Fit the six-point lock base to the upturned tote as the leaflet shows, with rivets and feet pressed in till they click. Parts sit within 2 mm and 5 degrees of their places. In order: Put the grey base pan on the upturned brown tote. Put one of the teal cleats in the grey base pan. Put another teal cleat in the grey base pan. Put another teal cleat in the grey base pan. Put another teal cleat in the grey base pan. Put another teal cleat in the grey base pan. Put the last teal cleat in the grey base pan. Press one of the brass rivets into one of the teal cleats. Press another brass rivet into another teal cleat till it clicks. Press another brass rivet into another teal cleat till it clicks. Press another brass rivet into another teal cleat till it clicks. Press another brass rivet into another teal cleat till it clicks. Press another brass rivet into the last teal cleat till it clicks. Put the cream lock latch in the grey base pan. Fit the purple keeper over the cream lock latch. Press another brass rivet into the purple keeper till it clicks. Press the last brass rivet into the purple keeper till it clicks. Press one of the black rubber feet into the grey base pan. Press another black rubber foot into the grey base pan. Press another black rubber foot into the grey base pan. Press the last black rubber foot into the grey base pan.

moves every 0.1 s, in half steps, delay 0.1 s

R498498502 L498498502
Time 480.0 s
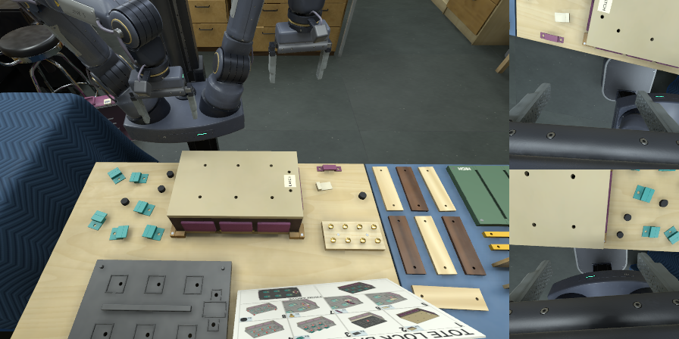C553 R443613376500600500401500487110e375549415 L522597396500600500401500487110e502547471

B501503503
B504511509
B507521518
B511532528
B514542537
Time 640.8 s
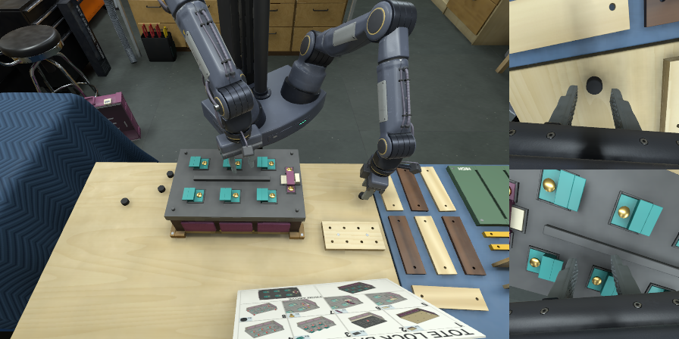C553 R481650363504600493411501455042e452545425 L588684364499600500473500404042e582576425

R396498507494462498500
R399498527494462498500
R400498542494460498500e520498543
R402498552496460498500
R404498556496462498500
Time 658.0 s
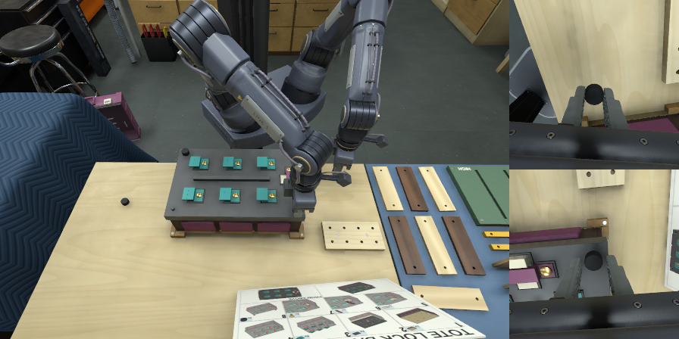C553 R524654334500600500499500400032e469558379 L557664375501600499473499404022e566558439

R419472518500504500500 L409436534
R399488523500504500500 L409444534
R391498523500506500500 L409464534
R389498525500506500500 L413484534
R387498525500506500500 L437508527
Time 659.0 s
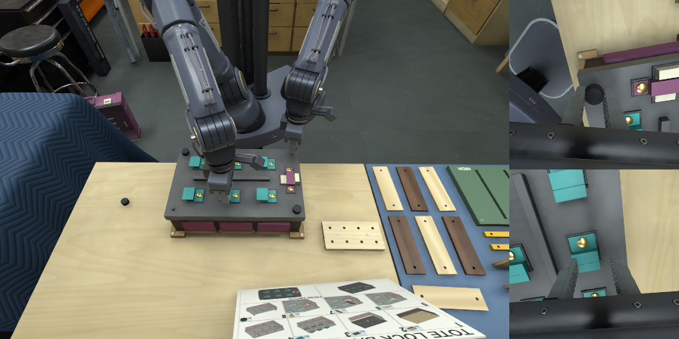C553 R471650343501600499489500401042e450548408 L526654385500600500473500404022e553553446

R387498525500506500500
R389498525500506502500
R389500525500506502500
R391502523500506502500
R391512523500506500500
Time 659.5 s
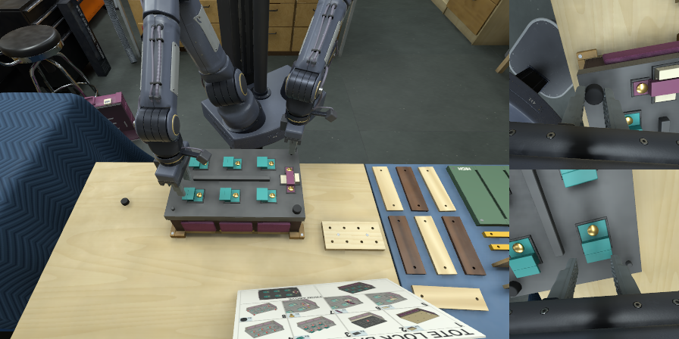C553 R442650349501600500483500401042e450547413 L526654385500600500473500404022e553553446

R393524523500506500500
R395540523500506502500
R403552522500506502500
R405562522500506502500
R411564520
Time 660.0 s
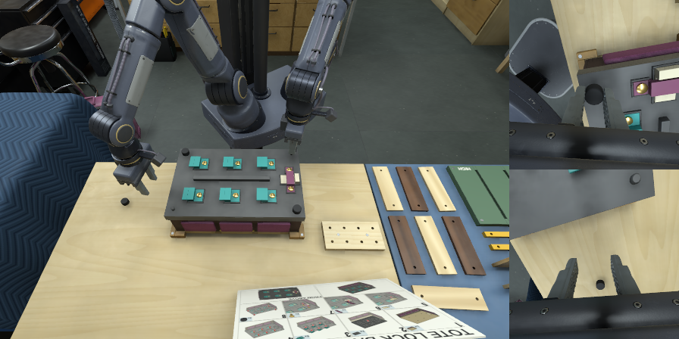C553 R414660354501600500478500402042e447551402 L526654385500600500473500404022e553553446

R411568520500504502500
R413566518498506500500
R415566520498506500500
R421562520498504502500
R444548512500502502500
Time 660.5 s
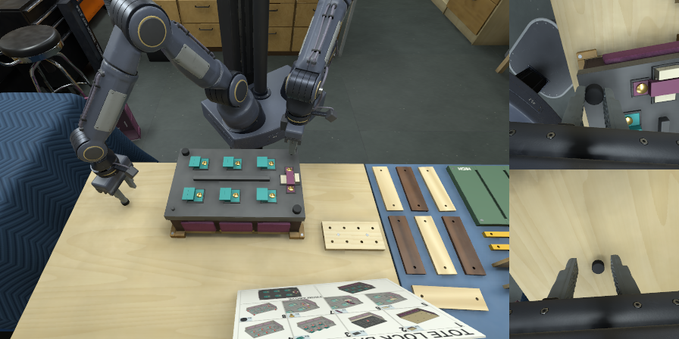C553 R391677358501600500474500403042e435564388 L526654385500600500473500404022e553553446

R466534508
R488516505
R496504504
hold
R500498502500502500500
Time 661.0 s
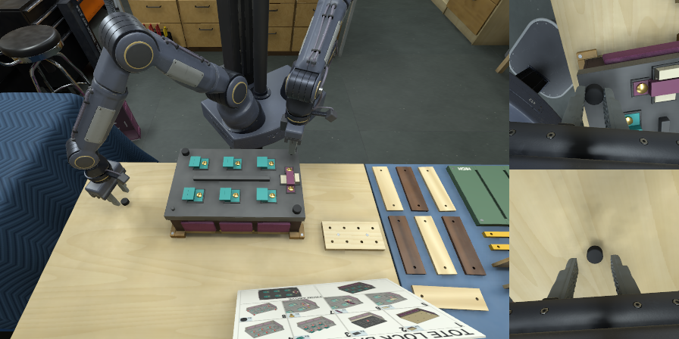C553 R385684359500600500473500404042e431568385 L526654385500600500473500404022e553553446

R502498502
hold
hold
R500498502
R500506502 L500502504
R500522502 L500508504
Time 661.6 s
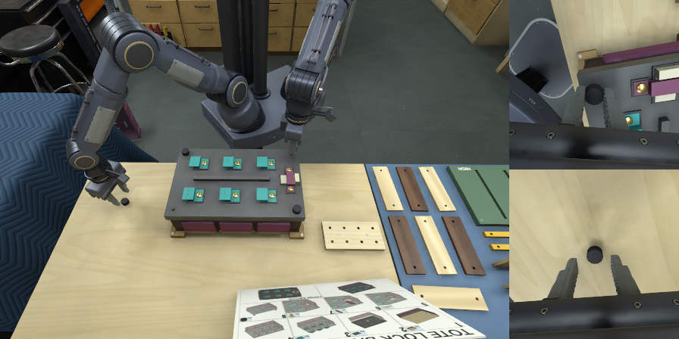C553 R385684359500600500473500404042e431568385 L526654385500600500473500404022e553553446

R500530500 L500512504
R500526500 L500514502
R502516502 L500512502
R502508502 L502512504
R500504502498500500460 L502512504
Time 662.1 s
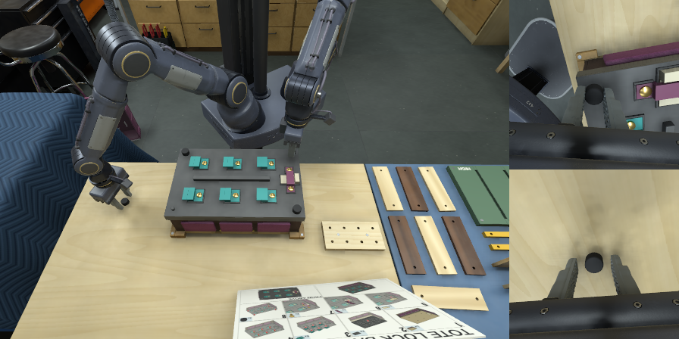C553 R385690359500600500473500404042e429571383 L526657385500600500473500404022e553554444

R500502502498500500460 L502514502
R500502504500500500460 L502508502
hold
R500498502500498500460
hold
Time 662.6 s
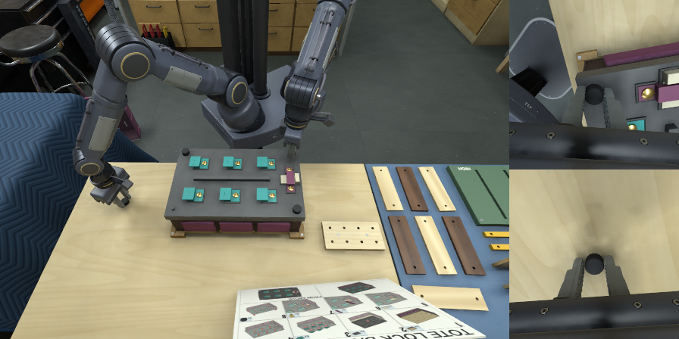C553 R385691359500600500473500404023e429572383 L526658385500600500473500404022e552554443

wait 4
L502500502
L502496502
R502498502
hold
hold
hold
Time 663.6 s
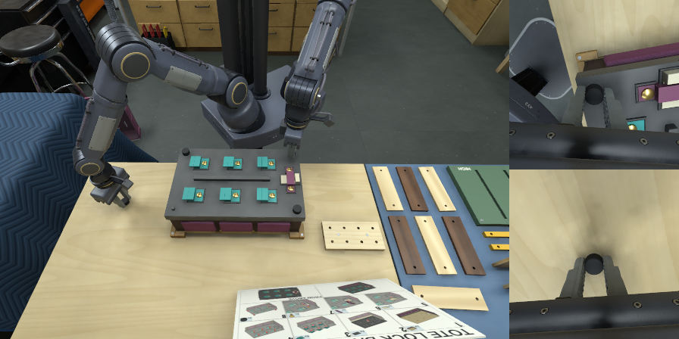C553 R385691359500600500473500404023e429572383 L526658385500600500473500404022e552554444

R512472497 L500498504500500500515
R526446491 L500498504500500500510
R547430480
R565432473
R573432469 L500500502
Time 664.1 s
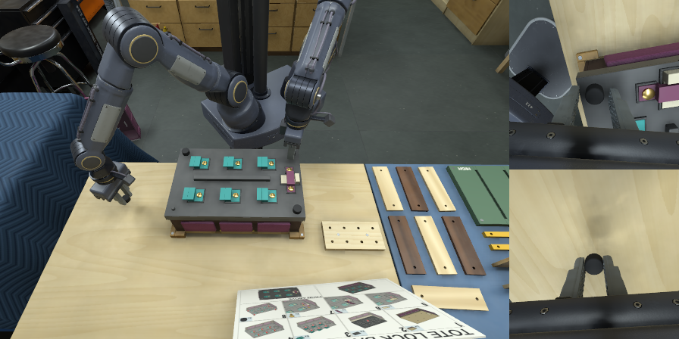C553 R394679355500600499473499404023e437563387 L526658385500600500473500404033e552554444

R575432469 L500498502
R575430469 L500484502
R575432469 L502464502
R575432469 L500444502
R575434469 L500436504500500500537
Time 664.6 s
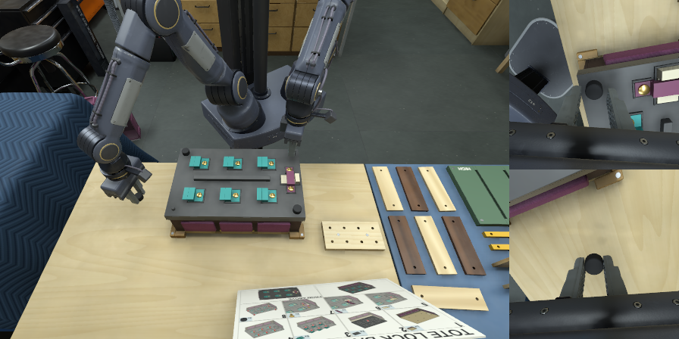C553 R413661346500600499473499404023e447553398 L526652385500600500473500404032e553552446

R579438466 L500448504
R582446464 L500470502
R582470464 L500486500
R581492466
R559510477
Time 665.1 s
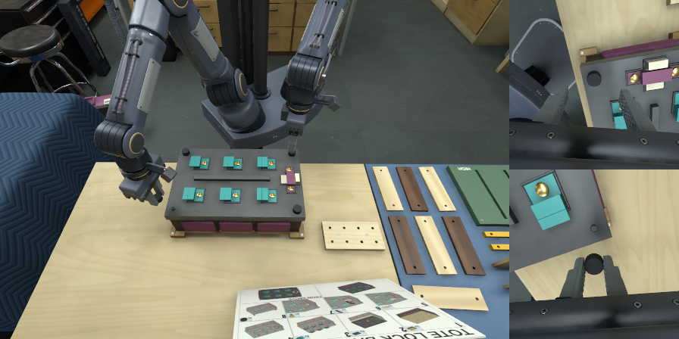C553 R434651337500600500473500404023e450550402 L526644385500600500473500404069e554551449

R534518488
R514514497 L500500504
hold
hold
hold
R500498502
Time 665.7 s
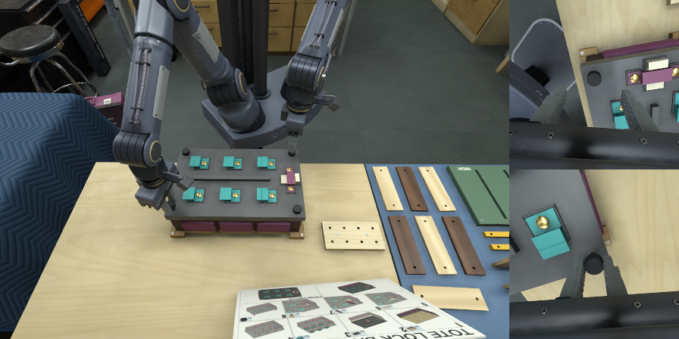C553 R439654335500600500473500404023e450551400 L526645385500600500473500404069e554551449

hold
R500504502
R500510504
R500512504
R500510504
R500512504
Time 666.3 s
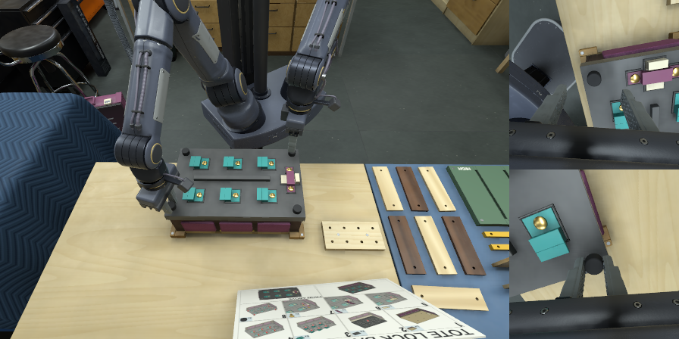C553 R439656335500600500473500404023e450551398 L526645385500600500473500404069e554551449

R502512504
R502512502
R500514502
hold
hold
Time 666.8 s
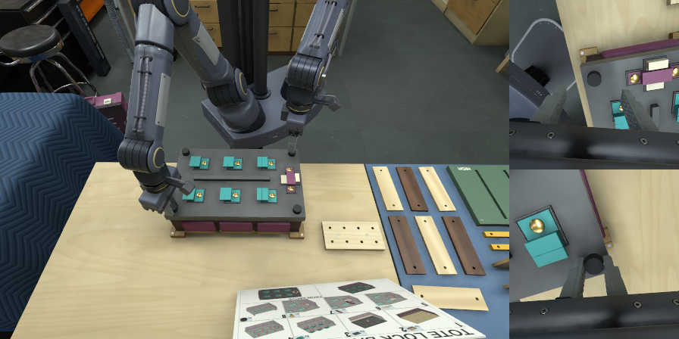C553 R439659335500600500473500404023e450552397 L526645385500600500473500404069e554551449

R498498502
R498496502
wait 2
R500496504498500500514
R500498504500500500509
R500498502500500500500
hold
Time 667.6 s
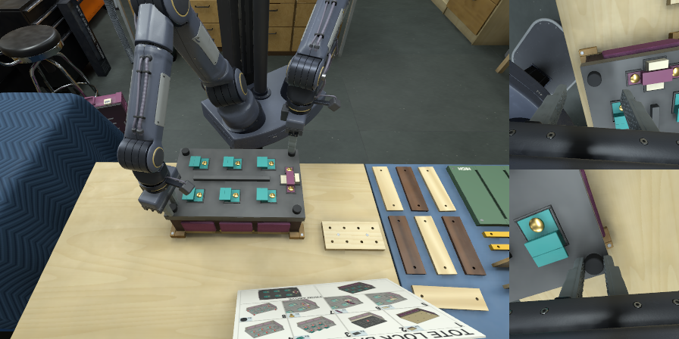C553 R439659335500600500473500404032e450552397 L526645385500600500473500404069e554551449

hold
R502496504
R502482504
R500464502
R500442502
R500432502500500500538
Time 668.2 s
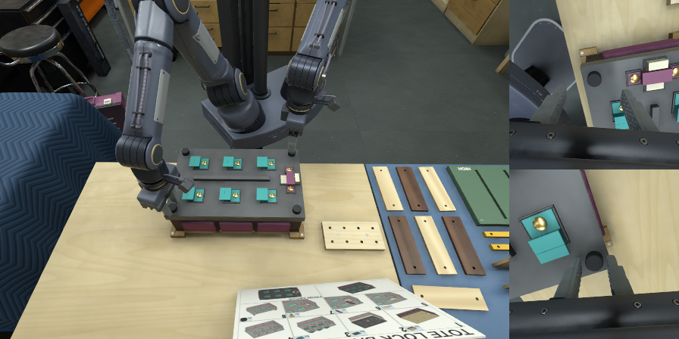C553 R439654335500600499473500404032e450551401 L526645385500600500473500404069e554551449

R500444504
R500466502
R502486502
hold
hold
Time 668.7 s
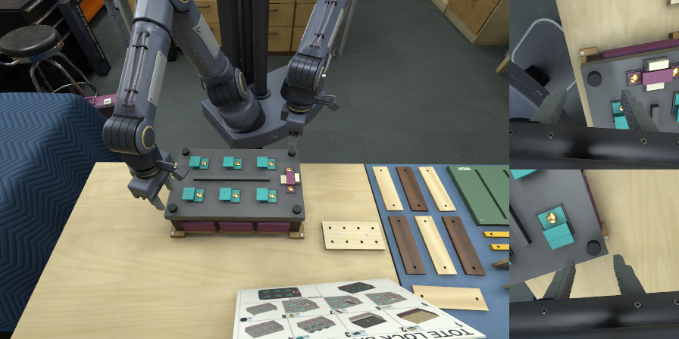C553 R439644335500600499473499404056e450549404 L526645385500600500473500404069e554551449

hold
hold
hold
hold
hold
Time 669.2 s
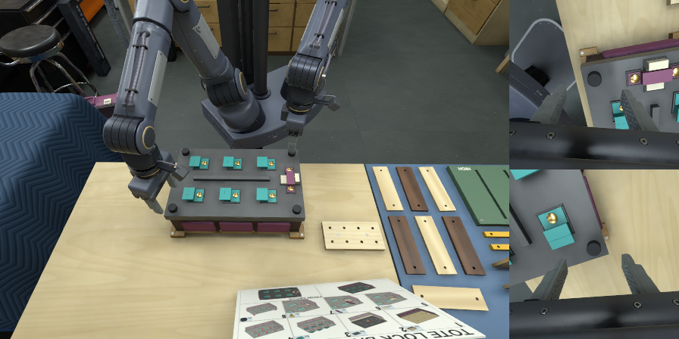C553 R439645335500600499473500404070e450549404 L526645385500600500473500404069e554551449

hold
hold
hold
hold
hold
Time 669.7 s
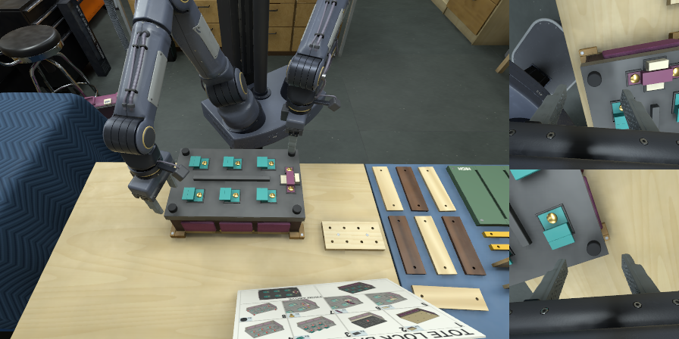C553 R439645335500600499473500404070e450549404 L526645385500600500473500404069e554551449

done
